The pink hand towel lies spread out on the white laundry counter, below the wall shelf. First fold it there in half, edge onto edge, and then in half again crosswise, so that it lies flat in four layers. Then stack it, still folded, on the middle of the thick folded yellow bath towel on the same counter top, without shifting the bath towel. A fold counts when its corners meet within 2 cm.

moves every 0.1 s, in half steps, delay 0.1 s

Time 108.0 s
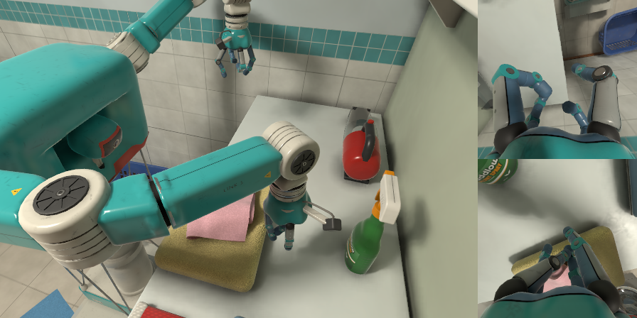C542 R524617326511599500401511501000t500520613i521500631m500525631r479500631e451569298 L499583441500600500404500472049t500537623i519500591m500474623r480500591e463538503

Rt500483509i497500467m500491465r503500467
Rt500481510i505500467m500496466r495500467
Rt500483508i507500481m500497472r493500481
Rt500493502m500502489
Rt500497500i504500498m500504498r496500498
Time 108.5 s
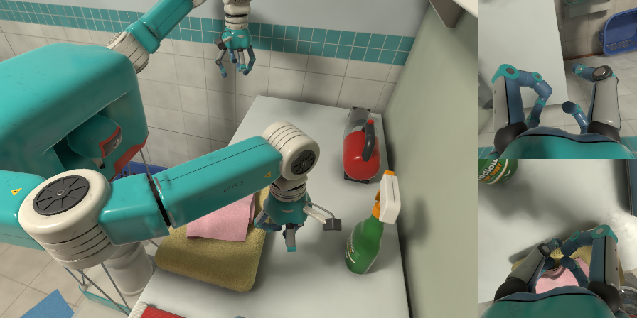C542 R524617326511599500401510501003t500501623i517500594m500517594r483500594e451569298 L499583441500600500404500472049t500537623i519500591m500474623r480500591e463538503

Rt500499500i502500497m500502498r498500497
R495498514501498501500
R488500539500494506500
R482504557499492507500m500500499
R479506563497492509500
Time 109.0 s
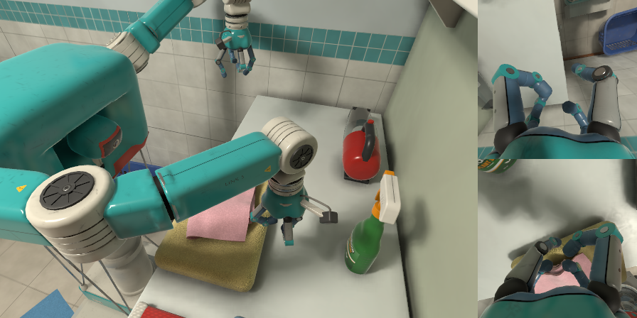C542 R523617329509600501400509499007t500500623i519500591m500520592r481500591e452569300 L499583441500600500404500472049t500537623i519500591m500474623r480500591e463538503

R476510560499492510500
R473518555500492511500
R472528542502492513500
R471538528503492511500
R479530513502494507500
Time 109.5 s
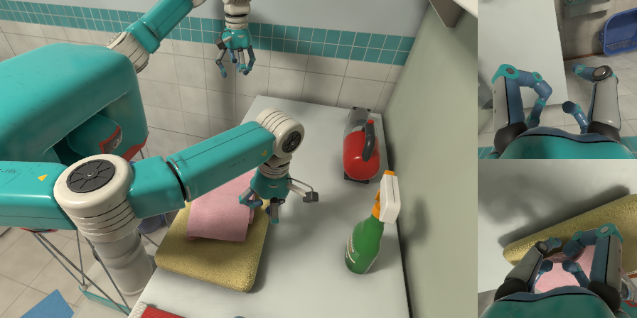C542 R515623345497600501401498490007t500499623i519500591m500520591r481500591e453572309 L499583441500600500404500472049t500537623i519500591m500474623r480500591e463538503

R490512505
hold
R499498501
hold
R496498499501500501500
R493498496
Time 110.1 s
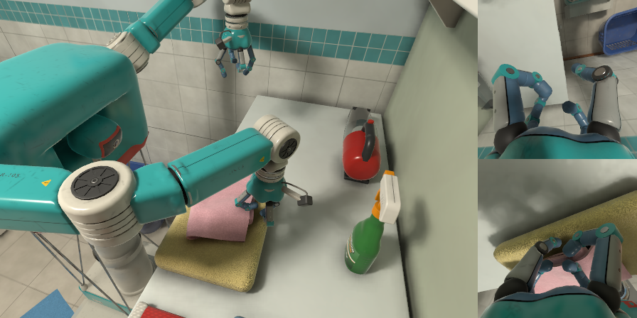C542 R514627346495600501401495488007t500499623i519500591m500520591r481500591e453575309 L499583441500600500404500472049t500537623i519500591m500474623r480500591e463538503

R493500496
R493502499
R496502499
hold
R497500500
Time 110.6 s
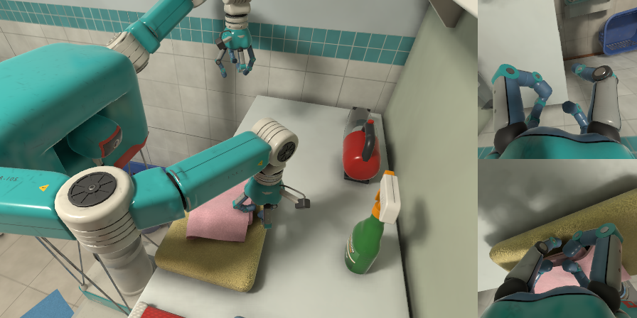C542 R512628346495600502401495488007t500499623i519500591m500519591r481500591e453575307 L499583441500600500404500472049t500537623i519500591m500474623r480500591e463538503

R497502500
R499496501
Rt500500501
hold
R497498500
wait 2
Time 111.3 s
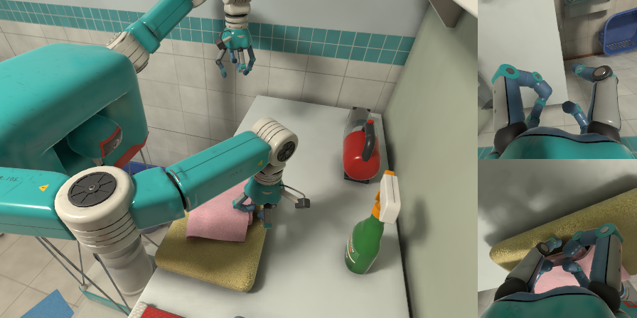C542 R512628346495600502401495488006t500500624i519500591m500519591r481500591e453575307 L499583441500600500404500472049t500537623i519500591m500474623r480500591e463538503

R493498499t500500499
R486496500
R482496502
R482496505501500501500
R482496502502500504500t500500501
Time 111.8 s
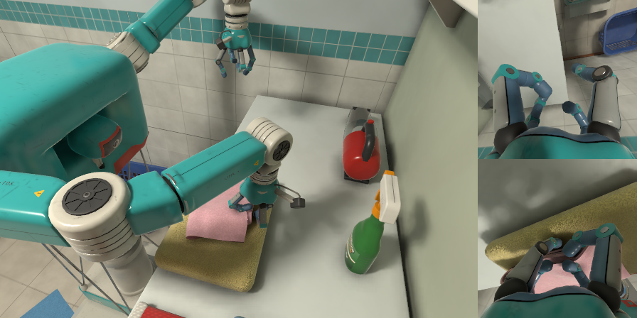C542 R510627346495600502401495488006t500500623i519500591m500519591r481500591e453575304 L499583441500600500404500472049t500537623i519500591m500474623r480500591e463538503

R482496502503500506500
R480492503502500507500
R480488503503500508500
R482484502503500508500
R483484501503500508500
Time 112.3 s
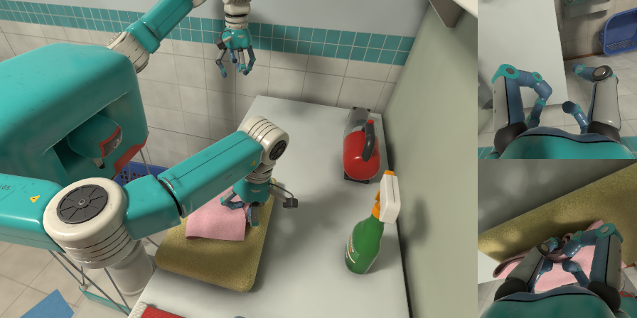C542 R505626347488599505401489488006t500500624i519500591m500519591r481500591e452576302 L499583441500600500404500472049t500537623i519500591m500474623r480500591e463538503

R486480503502500507500
R487478505502500504500
hold
R497494500
hold
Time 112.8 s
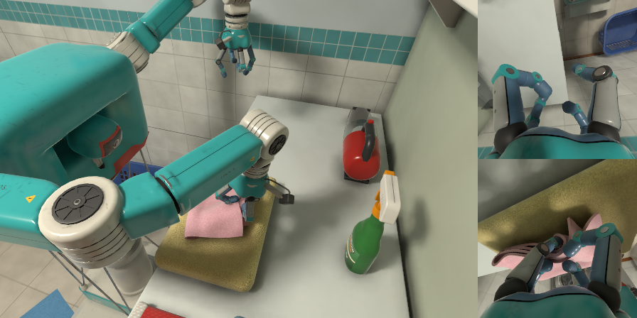C542 R502622347484599506402485488006t500500624i519500591m500519591r481500591e452575301 L499583441500600500404500472049t500537623i519500591m500474623r480500591e463538503

hold
hold
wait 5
R493496493500500506500
R488498486500500508500
R488498483t500500499
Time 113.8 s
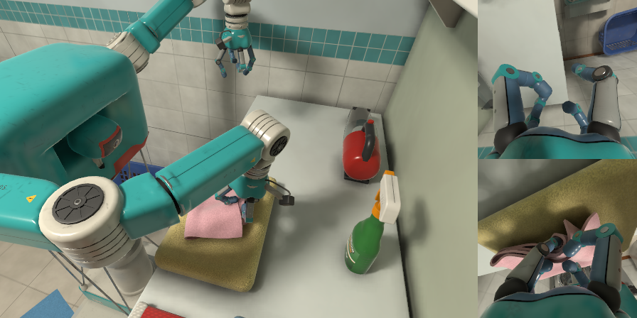C542 R501622346481598506402482488006t500500624i519500591m500519591r481500591e452575301 L499583441500600500404500472049t500537623i519500591m500474623r480500591e463538503

R488498481501502501500
R489496479
R489496479500500500500
R491498480t500501500
R494498483
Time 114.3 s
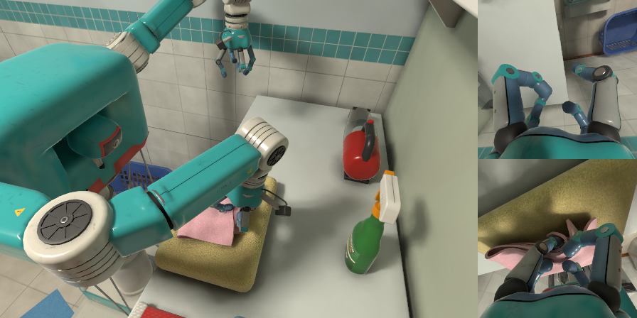C542 R498622341480598507403481488007t500499623i519500591m500519591r481500591e450576295 L499583441500600500404500472049t500537623i519500591m500474623r480500591e463538503

R495496490
hold
hold
hold
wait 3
L498508473494508500500
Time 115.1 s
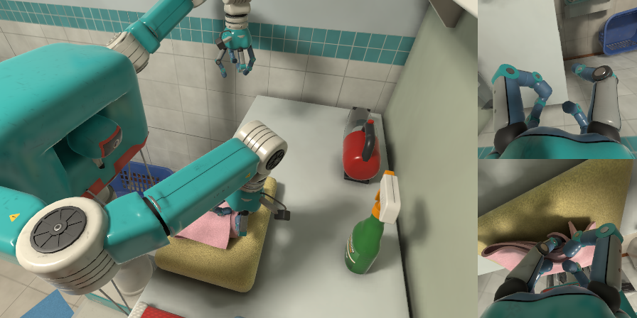C542 R498622339480598506403481488006t500500623i519500591m500519591r481500591e450576293 L499583441500600500404500472049t500537623i519500591m500474623r480500591e463538503

L498518443487516499500
L499524428486520498500
L499526422483522498500
L499528419482524499500
L498528418482524499500e533500462
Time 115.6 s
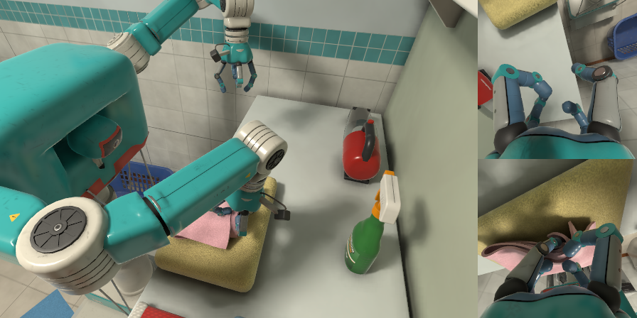C542 R498622339480598506403481488006t500500623i519500591m500519591r481500591e450576293 L500589423500599488401499488049t500537623i519500591m500474623r480500591e469538498

L498528418483524498500
L496526419481524496500
L498528421480524498500
L498528421482524499500
L498528421482522502500e535518451
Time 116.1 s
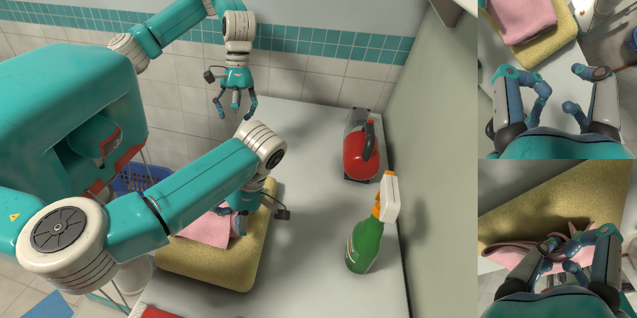C542 R498622339480598506403481488006t500500623i519500591m500519591r481500591e450576293 L499598400497596472401500511049t500537623i519500591m500474623r480500591e479540486

L496530419482524505500e535522451
L496534422482526505500
L495536424480526506500
L495536429480526506500
L494538437480524506500
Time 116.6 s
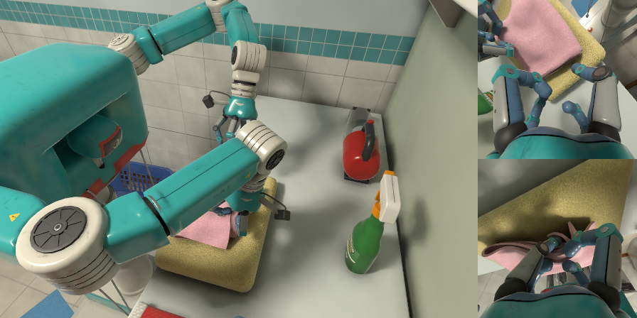C542 R498622339480598506403481488006t500500623i519500591m500519591r481500591e450576293 L499606380485590459405499532049t500537623i519500591m500474623r480500591e489548472

L493542449483520503500
L492546462489514503500
L492542476e509524478
L494536486497502500500
L494520495499500499500
